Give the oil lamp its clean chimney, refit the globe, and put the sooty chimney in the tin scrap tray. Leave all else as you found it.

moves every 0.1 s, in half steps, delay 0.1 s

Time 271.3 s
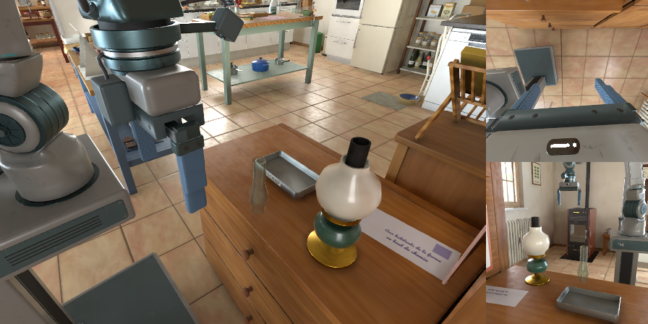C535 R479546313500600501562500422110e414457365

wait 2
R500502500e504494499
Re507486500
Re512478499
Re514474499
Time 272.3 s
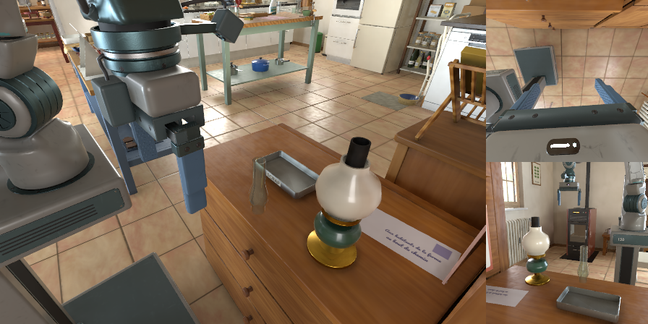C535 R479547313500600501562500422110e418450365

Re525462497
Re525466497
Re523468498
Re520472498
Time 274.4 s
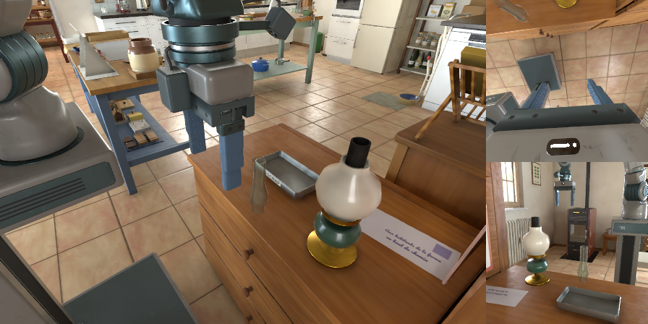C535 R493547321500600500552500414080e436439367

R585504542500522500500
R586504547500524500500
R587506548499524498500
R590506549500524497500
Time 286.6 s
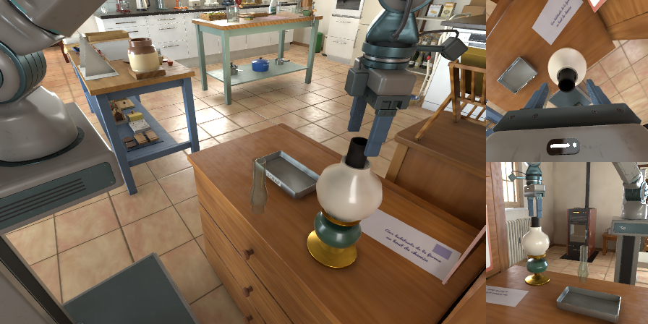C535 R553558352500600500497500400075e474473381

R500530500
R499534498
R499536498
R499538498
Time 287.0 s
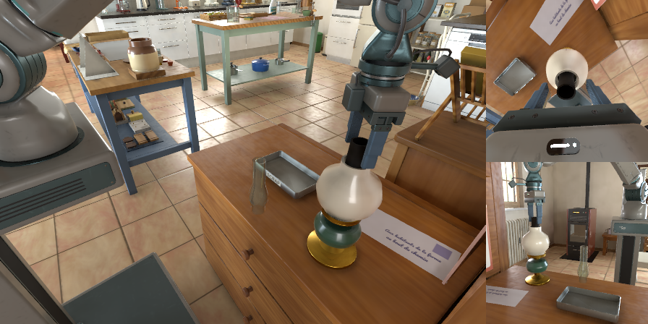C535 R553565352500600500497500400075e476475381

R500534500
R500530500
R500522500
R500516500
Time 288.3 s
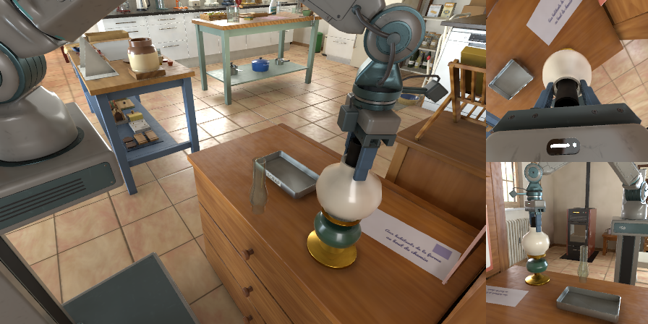C535 R553573352500600501497501400051e478479381

R500502500500500500490
R500502500500500500490
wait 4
R500500500
R500496500
R500494500
R500492500
R499492498
R500492500
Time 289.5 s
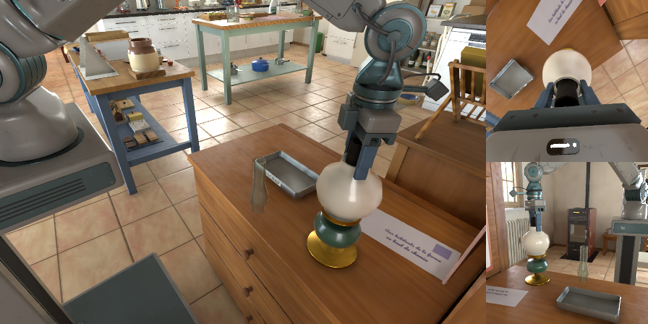C535 R553572352500600501497501400051e478478381

hold
hold
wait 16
R499496498
R500494500
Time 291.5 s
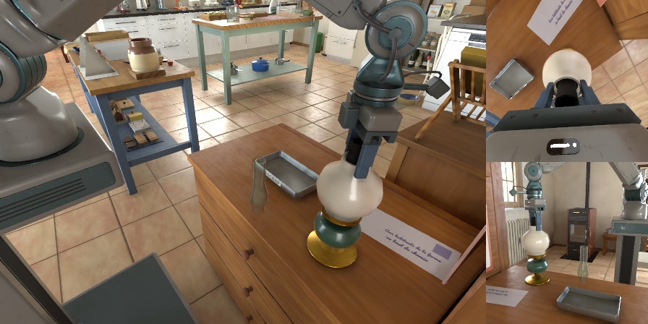C535 R553572352500600501497501400051e478478381

R500492500
R500490500
R500486500
R500484500
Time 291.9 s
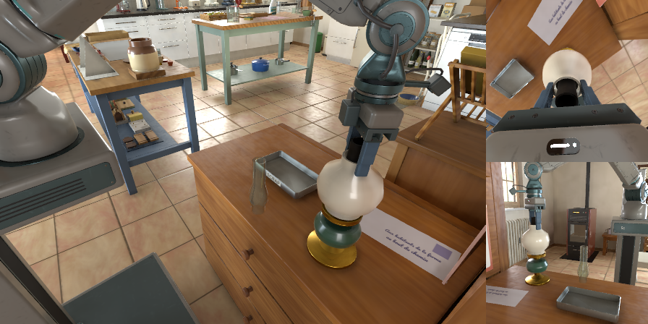C535 R553570352500600501497501400051e477477381

R498480501
R498478501
R498476501
R498476501
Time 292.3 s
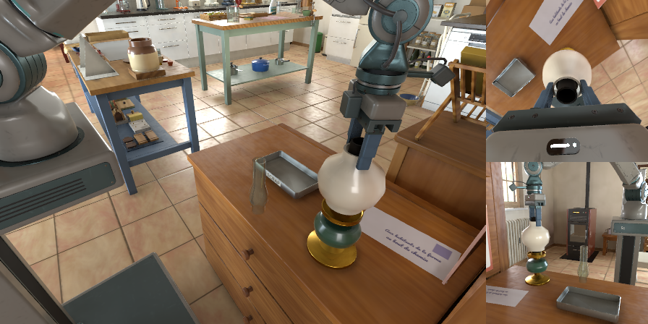C535 R553566352500600501497501400051e476476381

R500474500
R500472500
R500470500
R499468498
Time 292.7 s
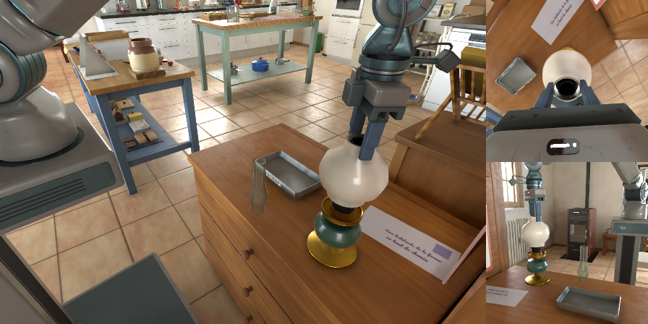C535 R553561352500600501497501400051e475474381

R499470498
R499470498
R502470499
R502466499
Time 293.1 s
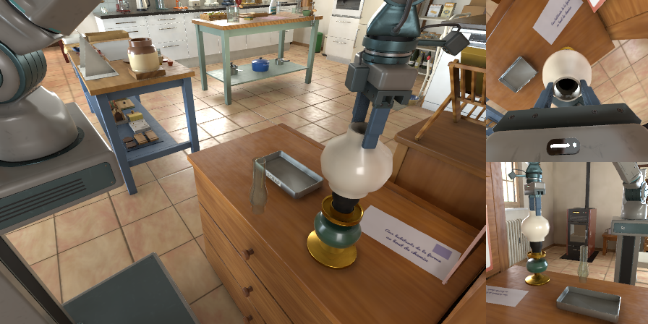C535 R553555352500600501497501400051e474471380

R500466500
R500466500
R501466502e495494506
R501464502
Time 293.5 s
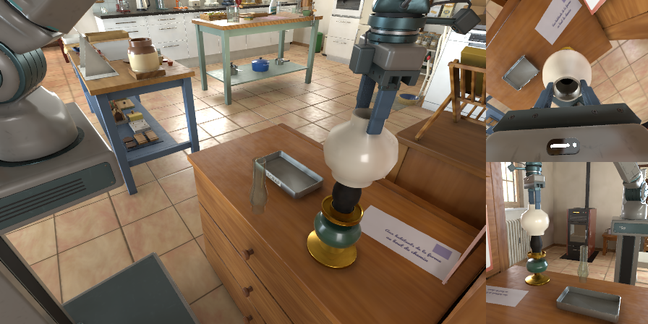C535 R553548352500600501497501400051e472469380

R500466503
R499466498
R499466498
R500466500
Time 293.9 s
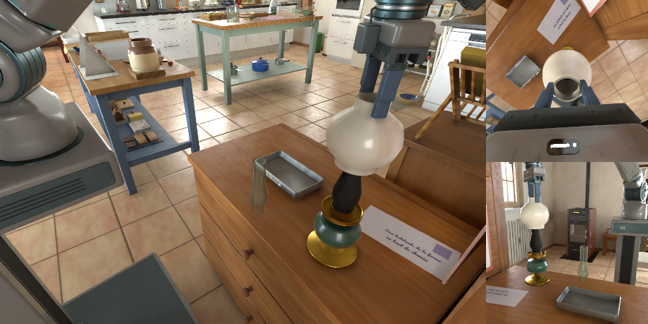C535 R553541352500600501497501400051e471468380

R498470501
R499470498
R499472498
R500472500
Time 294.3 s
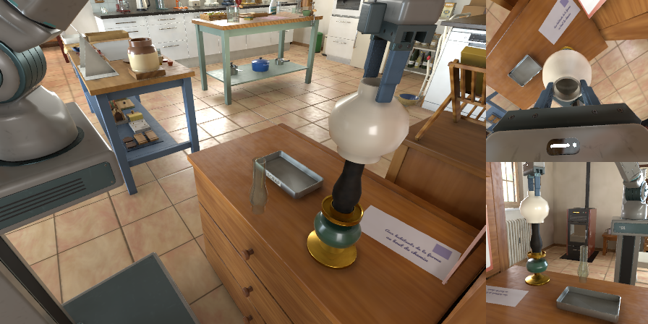C535 R553535352500600501497501400051e470466379

R500474500
R498476501
R498478501
R501480502
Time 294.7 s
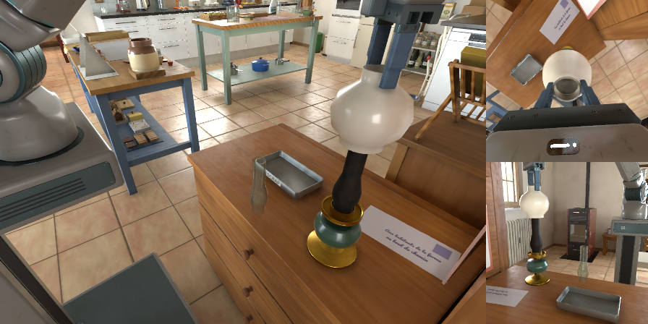C535 R553530352500600501497501400051e469465379

R500482500
R500484500
R500486500
R500488500
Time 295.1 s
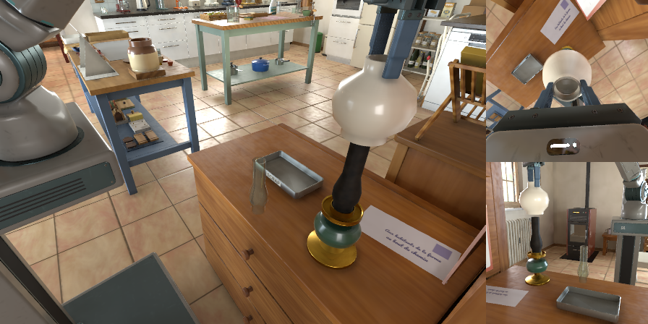C535 R553527352500600501497501400051e469465378

R500492500
R500494500
hold
hold
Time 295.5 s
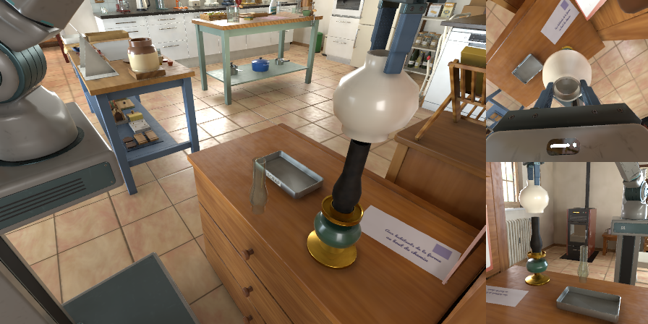C535 R553526352500600501497501400051e469465378

hold
R498498501
R497498502
R493498507
R491498511
R487498517
R484498519
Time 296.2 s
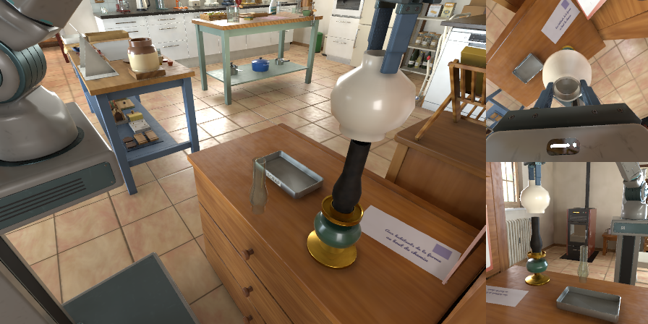C535 R552526354500600501497501400051e468464379

R482498520
R481500521
R479500525
R475498528
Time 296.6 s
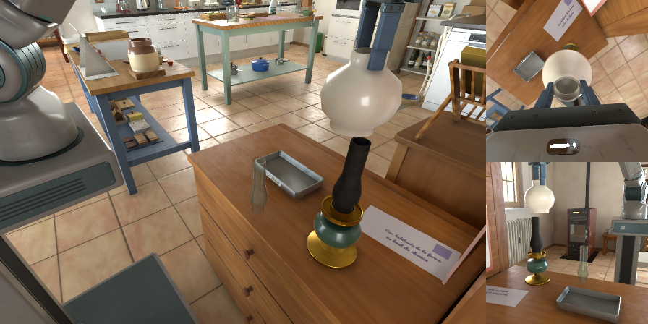C535 R549526358500600501497501400051e464460382

R473496532
R470496534
R470496537
R466496539
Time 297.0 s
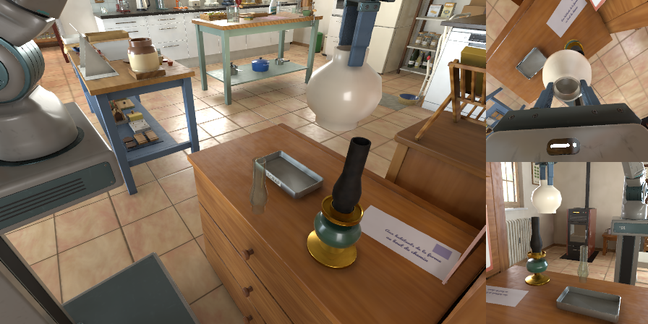C535 R543526364500600501497501400051e459456386

R466496542
R467498543e466482525
R464498543
R461498545
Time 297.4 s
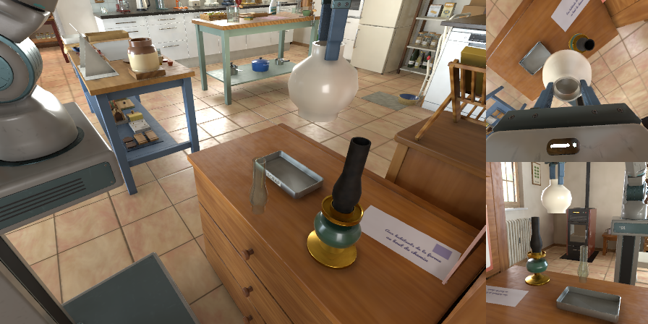C535 R537526372500600501497501400051e452451390

R458498548
R457498550
R457498550
R457498550
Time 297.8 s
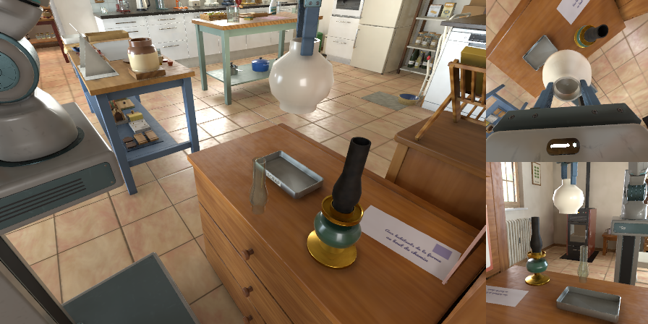C535 R528526382500600500497501400051e443446393

R454498553
R455500557
R453502558
R454504556
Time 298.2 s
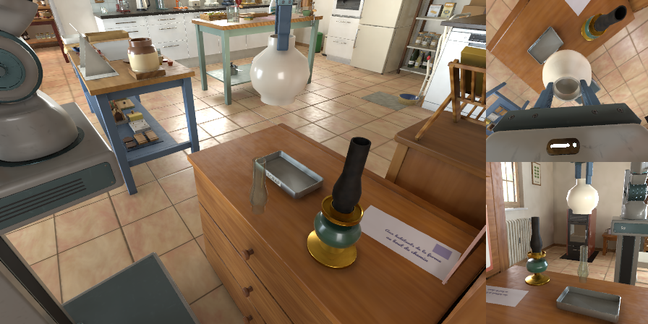C535 R519526393500600500497500400051e435442395

R455508554
R454514553
R457520553
R459528552
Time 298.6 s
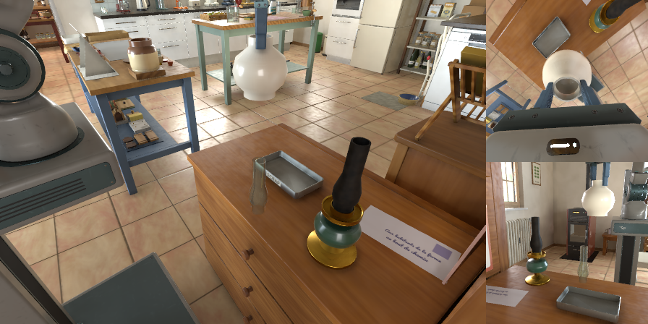C535 R510528405500600500497500400051e427439396

R462536550
R464544546
R468552541
R473558534e501510529
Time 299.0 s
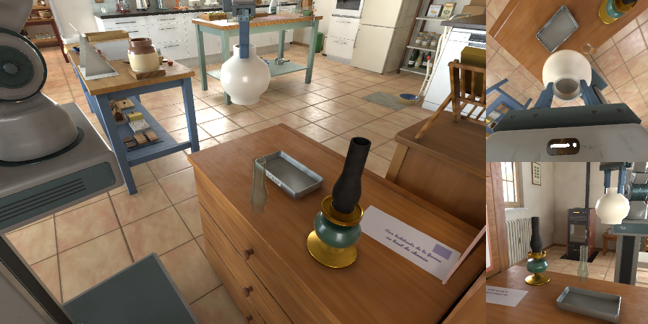C535 R502535415500600500497500400051e424439398

R478564528
R482568523
R487568517
R491566511
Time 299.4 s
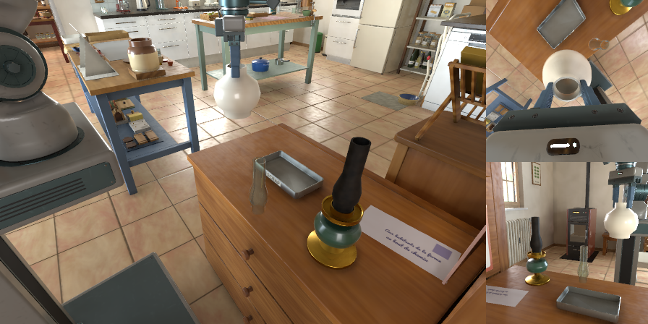C535 R497549422500600500497500400051e425442404

R493566507
R496566505
R498566501
R500562500
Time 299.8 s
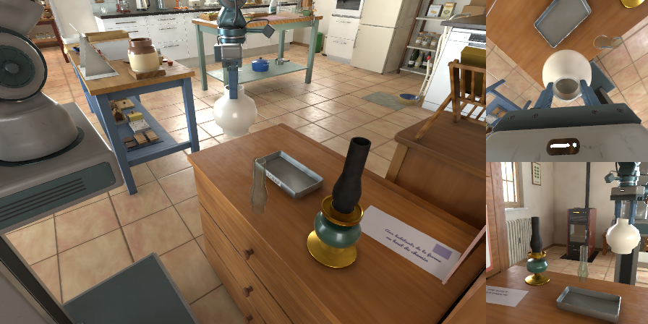C535 R496563423500600500497500400051e431446409

R500558500
R500556500
R500554500
R499554498
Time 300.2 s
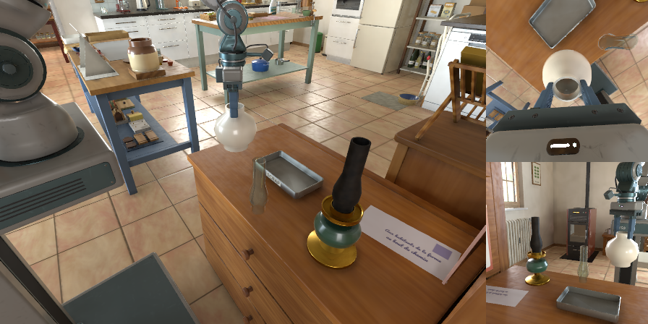C535 R496576424500600501497501400051e437452414

R500550497
R500548497
R502546499
R500544500
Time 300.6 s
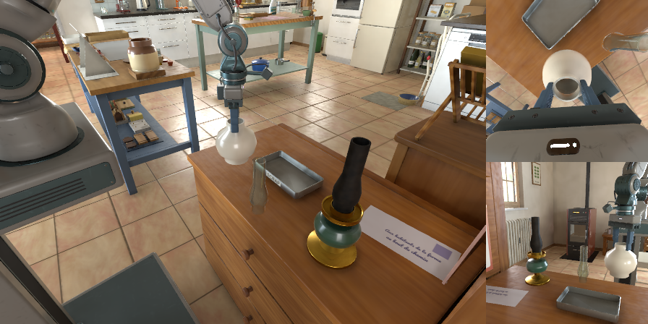C535 R496587423500600501497501400051e444457416

R500540500
R499538498
R497534500
R498530501
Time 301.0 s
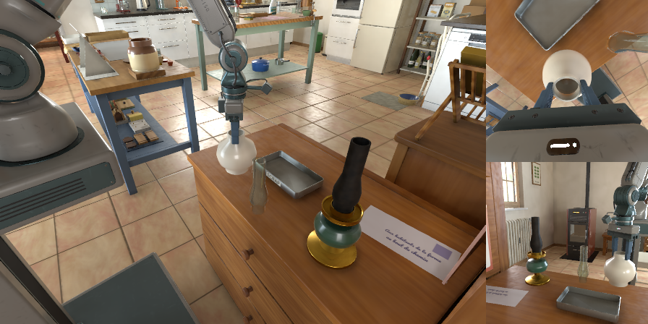C535 R496596423500600500497500400051e449463418

R500526500
R500522500
R500516500
R498514501
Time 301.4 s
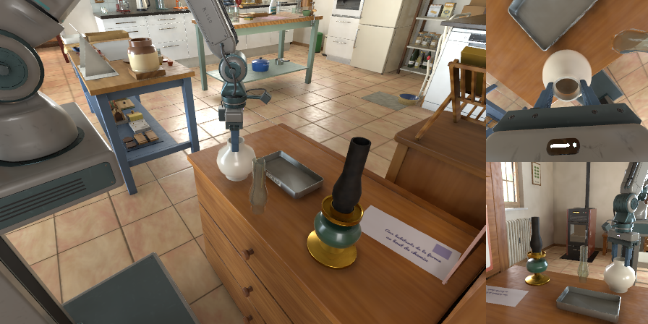C535 R496602423500600501497501400051e453467419

R498510501
R500506500
R500502500
hold
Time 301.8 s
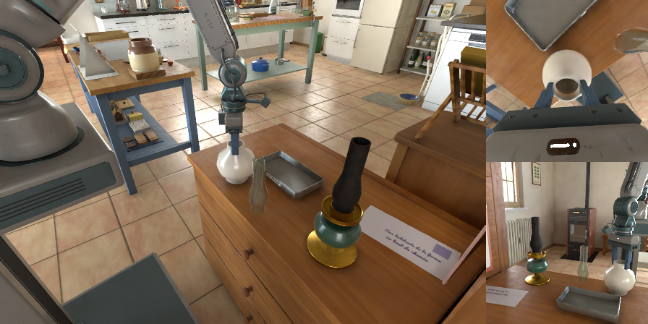C535 R495605424500600501497501400051e454468419

hold
hold
R500500500500500500524
hold
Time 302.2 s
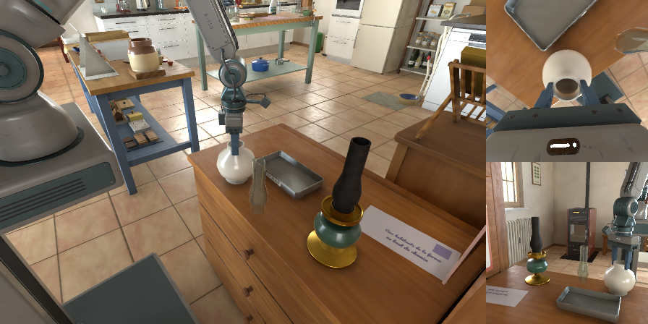C535 R495605424500600501497501400053e454468419

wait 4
R500498500
R500494500
R500490500
R500486500
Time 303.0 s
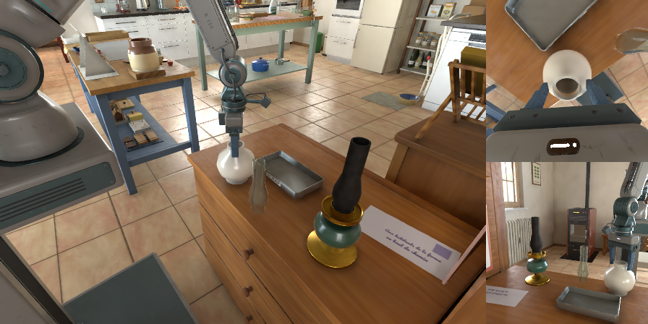C535 R495604424500600501497501400075e454468419

R502480499
R502476499e482486503
R499472498
R497470500
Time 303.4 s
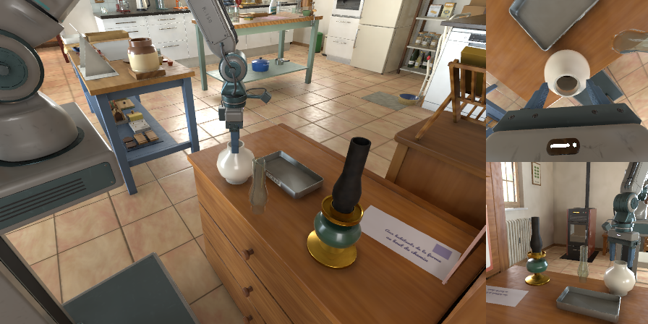C535 R496600423500600501497501400075e452466419

R499464498
R500462497
R501458502
R503456500
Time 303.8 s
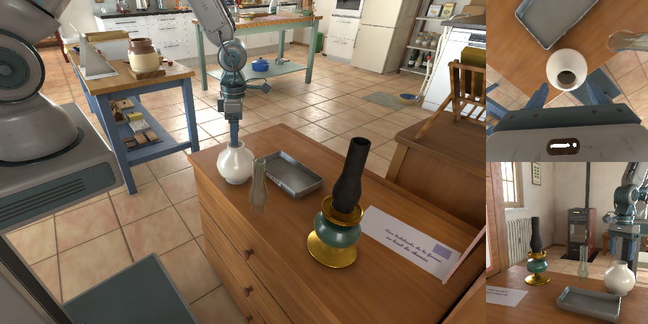C535 R495593423500600501497501400075e447461418

R503452498
R505450494
R507446490
R513446483
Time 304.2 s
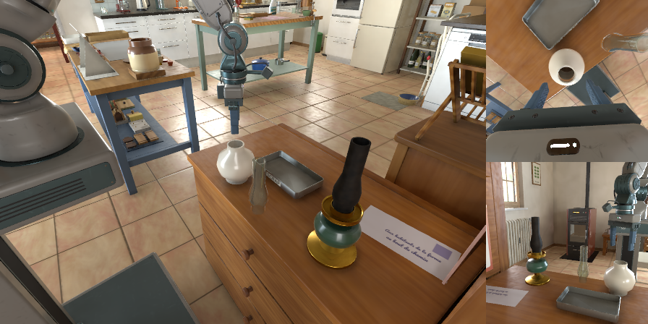C535 R496584423500600501497501400075e442456416

R518448477
R523452471
R529458465
R532462459
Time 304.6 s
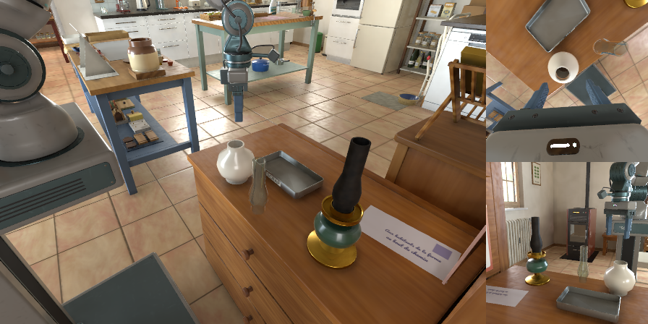C535 R499573419500600501497501400075e439451411

R537468456
R539470455
R541474451
R541476448
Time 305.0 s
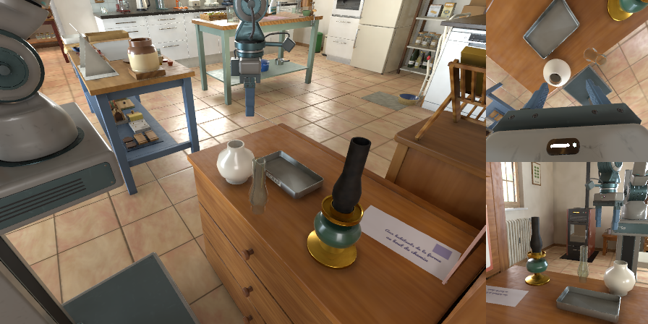C535 R507566410500600501497501400075e440449406

R542478445
R546476447
R544476448
R544476448e522508486
